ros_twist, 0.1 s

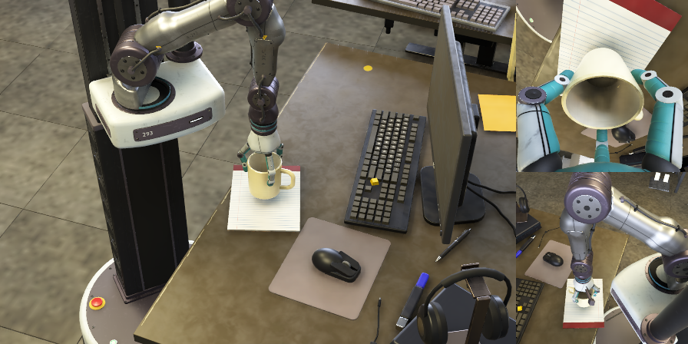R 211 229 93, 0 0 -100, 61 79 0, 73, tips 0 -43 123, 38 22 123, -37 21 123. Camera 1496 -372 1350, -68 31 -67, 43 90 -2

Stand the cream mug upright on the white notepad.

twist: {linear: {x: 0.000, y: 0.004, z: -0.033}, angular: {x: 0.00, y: 0.00, z: 0.00}}
gripper: {position: 0.058}
thumb: {thumb_x: 0.000, thumb_y: 0.000, thumb_z: 0.000}
index: {index_x: 0.000, index_y: 0.000, index_z: 0.000}
middle: {middle_x: 0.000, middle_y: 0.000, middle_z: 0.000}
